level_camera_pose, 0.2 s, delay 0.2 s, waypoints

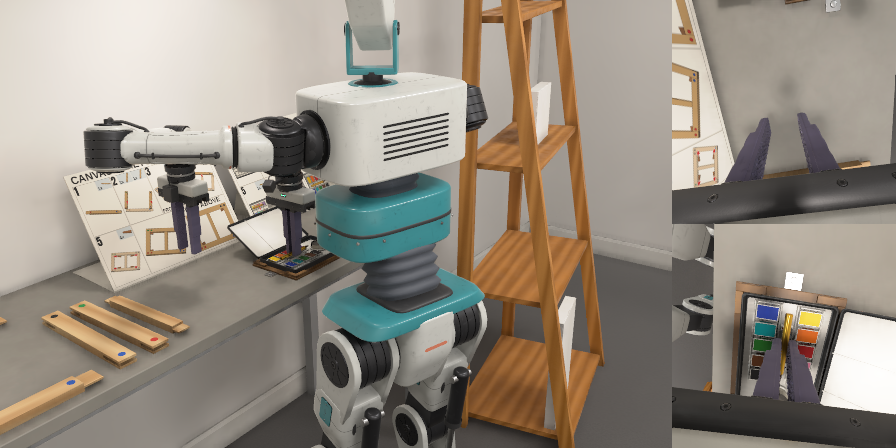R -133 706 1689, 0 100 0, -77 0 64, 9. L -370 638 1568, 0 100 0, 76 0 -65, 38. Base. Camera 745, -1 35 93, 100 4 0
R467677672500600500423500564009 L407659642500600500576500435038 B500500500

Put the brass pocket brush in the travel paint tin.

R467678673500600500424500565006
